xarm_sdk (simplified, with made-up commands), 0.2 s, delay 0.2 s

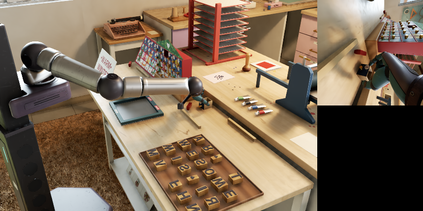R 675 -363 40, 67 -17 -72, 24 97 0, 37, tips 15 11 124, 15 82 126, 6 43 74, -10 40 66, -21 39 60. Base. Camera -396 -1256 788, 58 66 -49, 74 -67 -3
arm.set_servo_cartesian([675.5, -363.4, 39.7, -179.8, 43.9, 166.0])
arm.set_gripper_position(332)
arm.move_thumb(14.9, 10.5, 124.4)
arm.move_index(15.0, 82.5, 125.6)
arm.move_middle(6.4, 43.5, 73.9)
arm.move_ring(-10.1, 40.2, 66.3)
arm.move_little(-21.3, 38.8, 59.7)
base.move(0.0, 0.0, 0.0)

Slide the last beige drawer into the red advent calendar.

arm.set_servo_cartesian([675.1, -363.7, 29.7, -179.8, 43.9, 166.0])
arm.set_gripper_position(331)
arm.move_thumb(14.9, 10.3, 124.4)
arm.move_index(15.0, 82.7, 125.6)
arm.move_middle(6.4, 43.4, 74.4)
arm.move_ring(-10.2, 40.1, 66.4)
arm.move_little(-21.3, 39.2, 59.5)
base.move(0.0, -0.1, 0.0)
